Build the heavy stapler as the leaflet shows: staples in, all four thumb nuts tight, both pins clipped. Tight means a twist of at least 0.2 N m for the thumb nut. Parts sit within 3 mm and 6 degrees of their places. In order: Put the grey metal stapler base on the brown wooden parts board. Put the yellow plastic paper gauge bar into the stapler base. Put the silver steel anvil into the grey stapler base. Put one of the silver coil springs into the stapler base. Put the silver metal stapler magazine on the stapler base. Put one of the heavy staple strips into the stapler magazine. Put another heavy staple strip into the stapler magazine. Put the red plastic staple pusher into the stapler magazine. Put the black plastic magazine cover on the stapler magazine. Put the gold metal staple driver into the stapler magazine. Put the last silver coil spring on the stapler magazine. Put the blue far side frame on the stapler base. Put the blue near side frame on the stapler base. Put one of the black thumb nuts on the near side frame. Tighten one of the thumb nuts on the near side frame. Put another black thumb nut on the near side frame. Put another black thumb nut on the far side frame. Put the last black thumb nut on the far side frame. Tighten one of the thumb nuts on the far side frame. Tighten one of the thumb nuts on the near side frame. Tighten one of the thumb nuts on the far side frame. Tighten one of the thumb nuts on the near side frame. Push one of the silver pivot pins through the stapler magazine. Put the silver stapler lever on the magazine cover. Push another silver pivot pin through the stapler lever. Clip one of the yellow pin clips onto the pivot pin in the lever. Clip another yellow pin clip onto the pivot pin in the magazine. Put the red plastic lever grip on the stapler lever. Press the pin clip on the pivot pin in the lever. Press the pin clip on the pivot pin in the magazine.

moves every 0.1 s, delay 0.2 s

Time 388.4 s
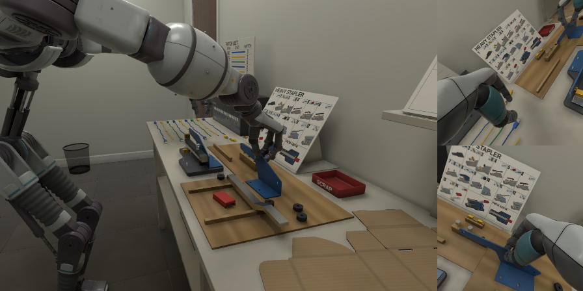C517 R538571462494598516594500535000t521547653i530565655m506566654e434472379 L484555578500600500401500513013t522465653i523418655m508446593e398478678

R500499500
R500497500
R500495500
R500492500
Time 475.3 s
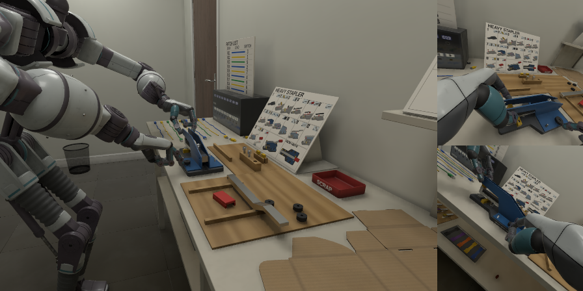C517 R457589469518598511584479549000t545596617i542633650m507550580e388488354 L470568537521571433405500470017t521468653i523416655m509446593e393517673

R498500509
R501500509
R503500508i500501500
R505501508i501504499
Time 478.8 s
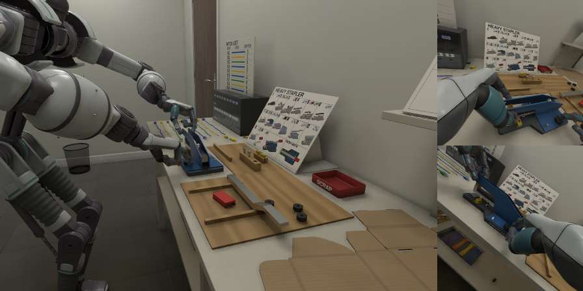C517 R463589469518598511585479549000t545596617i537635650m507550580e392489355 L470569537521571433405500470017t521468653i523416655m509446593e393517673

R492501498i503499500
R491501499i503500500
R491500501i503501500
R491500503i503502500
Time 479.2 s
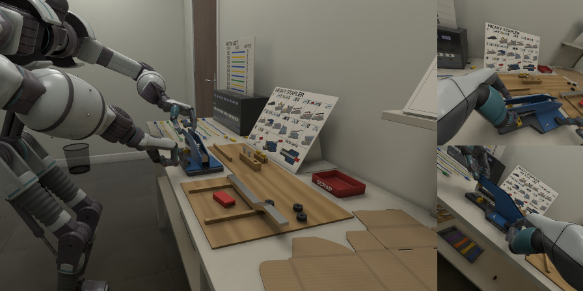C517 R461589468518598511585479549000t545596617i539631651m507550580e389488354 L470568537521571433405500470017t521468653i523416655m509446593e393517673

R491499504i503502499
R491500505i503501499
R494500506i500503499
R496501507i499502499
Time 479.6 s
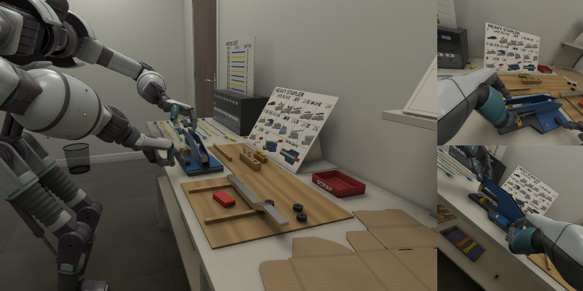C517 R457589469518598511585479549000t545596617i541633651m507550580e388488354 L470568537521571433405500470017t521468653i523416655m509446593e393517673

R498500508i498502499
R500500509
R502500509i499502499
R503500508
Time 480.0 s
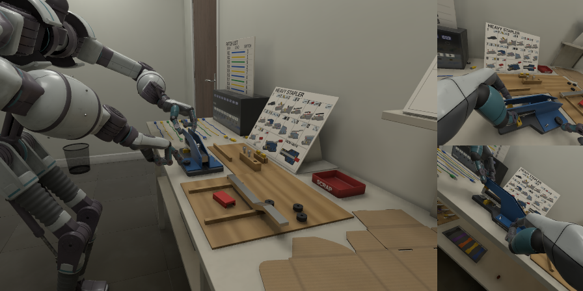C517 R455589471518598511584479549000t545596617i541635650m507550580e390489355 L470568537521571433405500470017t521468653i523416655m509446593e393517673

R505500507
R507500506i502507498
R509500506i502508498
R509500505i502510497
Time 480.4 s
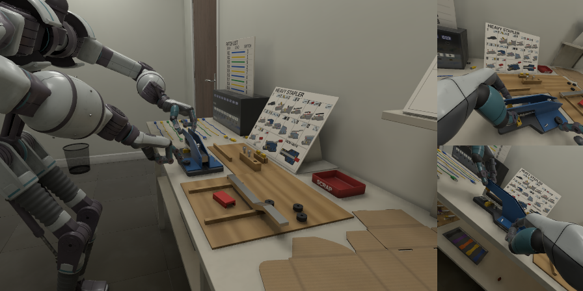C517 R456589474518598511584479549000t545596617i539631651m507550580e393490356 L469568537521571433405500470017t521468653i523416655m509446593e393517673

R508500504e510499504
R506500502i499508497
Ri499505498
Ri498504498
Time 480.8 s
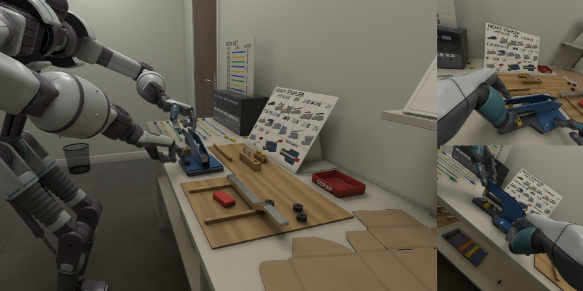C517 R458589476518598511584479550000t545596617i542637649m507550580e396491357 L470568537521571433405500470017t521468653i523416655m509446593e393517673

hold
hold
Ri498499500
Ri497498501
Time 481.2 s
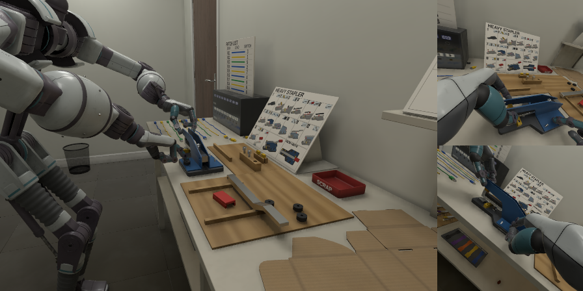C517 R459589477518598511584479550000t545596617i542641648m507550580e397491357 L470568537521571433405500470017t521468653i523416655m509446593e393516673

Ri497497501
R500499501
R499499502i497497501
R499496502i497497502
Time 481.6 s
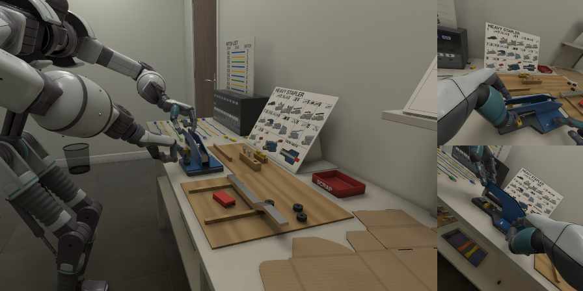C517 R459589477518598511584479550000t545596617i541639648m507550580e397491358 L470568537521571433405500470017t521468653i523416655m509446593e393516673

R498487501i498497502
R498477501i499497501
R499473500
R502473497500499500500i501500500
